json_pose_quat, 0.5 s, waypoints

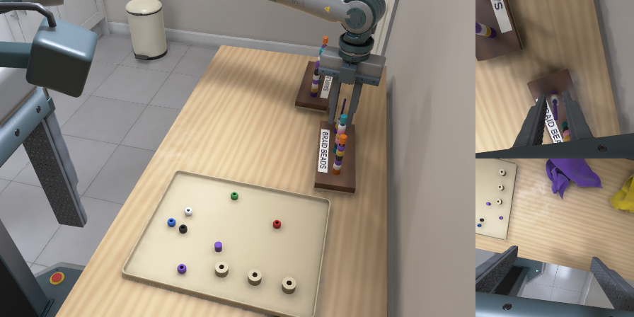R 479 -311 369, 0 0 -100, 0 -100 0, 128. L 762 365 63, 0 0 -100, 98 -21 0, 29. Base. Camera 669 -450 655, -13 72 -68, 98 18 0
{"right": {"position": [0.479, -0.311, 0.369], "rotation": [0.000, 1.000, 0.000, -0.001], "gripper": 0.128}, "left": {"position": [0.762, 0.365, 0.063], "rotation": [0.001, 0.778, 0.628, 0.001], "gripper": 0.029}, "base": [0.000, 0.000, 0.000]}

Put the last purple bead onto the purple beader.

{"right": {"position": [0.479, -0.312, 0.369], "rotation": [0.000, 1.000, 0.000, -0.002]}, "left": {"position": [0.757, 0.354, 0.138], "rotation": [0.000, 0.779, 0.627, -0.001]}}
